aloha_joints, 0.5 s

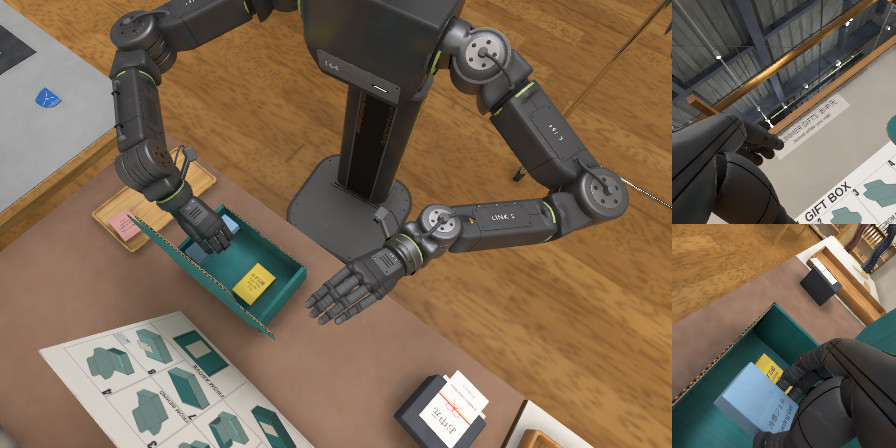R joints 73 39 -76 89 100 -64 -41, 535 -90 118, 0 0 -100, 12 99 0, 35, tips 14 16 104, 18 63 105, 3 63 105, -10 62 102, -23 59 92. L joints 57 68 -60 122 -16 -28 92, 584 192 308, 80 -33 -50, -46 19 -87, 81, tips 13 10 103, 18 -89 104, 3 -90 105, -10 -90 102, -24 -88 86. Torso joints 695. Base. Camera 709 240 861, -39 -16 -91, -50 87 6
[0.992, 1.189, -1.045, 2.135, -0.282, -0.487, 1.612, 1.00, 0.013, 0.010, 0.103, 0.018, -0.089, 0.104, 0.003, -0.090, 0.105, -0.010, -0.090, 0.102, -0.024, -0.088, 0.086, 1.273, 0.688, -1.320, 1.552, 1.741, -1.111, -0.707, 0.43, 0.014, 0.016, 0.104, 0.018, 0.063, 0.105, 0.003, 0.063, 0.105, -0.010, 0.062, 0.102, -0.023, 0.059, 0.092, 0.695, 0.000, 0.000, 0.000]

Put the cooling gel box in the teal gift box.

[0.991, 1.189, -1.044, 2.134, -0.283, -0.485, 1.614, 1.00, 0.013, 0.010, 0.103, 0.018, -0.089, 0.104, 0.003, -0.090, 0.105, -0.011, -0.090, 0.102, -0.024, -0.088, 0.086, 1.276, 0.641, -1.328, 1.531, 1.712, -1.095, -0.667, 0.24, 0.013, 0.034, 0.100, 0.018, 0.053, 0.103, 0.003, 0.057, 0.104, -0.010, 0.059, 0.102, -0.023, 0.059, 0.092, 0.695, 0.000, 0.000, 0.000]
